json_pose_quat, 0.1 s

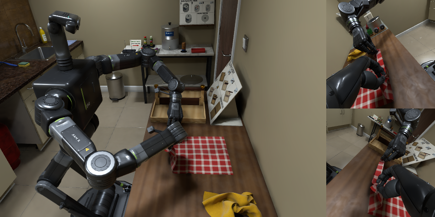R 454 -87 112, -16 8 -98, 7 100 7, 0, tips 16 44 122, 23 59 124, 6 56 124, -10 43 55, -22 42 50. L 441 66 112, -16 -9 -98, -14 99 -7, 0, tips 16 -42 123, 24 -55 125, 7 -54 124, -10 -43 56, -22 -42 50. Base. Camera 537 -876 833, -11 84 -54, 99 11 -4
{"right": {"position": [0.454, -0.087, 0.112], "rotation": [0.081, -0.031, -0.996, -0.038], "gripper": 0.000, "thumb": [0.016, 0.044, 0.122], "index": [0.023, 0.059, 0.124], "middle": [0.006, 0.056, 0.124], "ring": [-0.010, 0.043, 0.055], "little": [-0.022, 0.042, 0.050]}, "left": {"position": [0.441, 0.066, 0.112], "rotation": [0.082, 0.066, -0.994, 0.041], "gripper": 0.000, "thumb": [0.016, -0.042, 0.123], "index": [0.024, -0.055, 0.125], "middle": [0.007, -0.054, 0.124], "ring": [-0.010, -0.043, 0.056], "little": [-0.022, -0.042, 0.050]}, "base": [0.000, 0.000, 0.000]}

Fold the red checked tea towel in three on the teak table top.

{"right": {"position": [0.477, -0.087, 0.111], "rotation": [0.097, -0.031, -0.994, -0.037], "thumb": [0.017, 0.052, 0.119], "index": [0.022, 0.053, 0.122], "middle": [0.006, 0.052, 0.122], "ring": [-0.011, 0.043, 0.056], "little": [-0.021, 0.042, 0.050]}, "left": {"position": [0.465, 0.067, 0.111], "rotation": [0.098, 0.067, -0.992, 0.040], "thumb": [0.016, -0.054, 0.118], "index": [0.022, -0.048, 0.122], "middle": [0.006, -0.049, 0.122], "ring": [-0.011, -0.043, 0.056], "little": [-0.021, -0.041, 0.051]}}
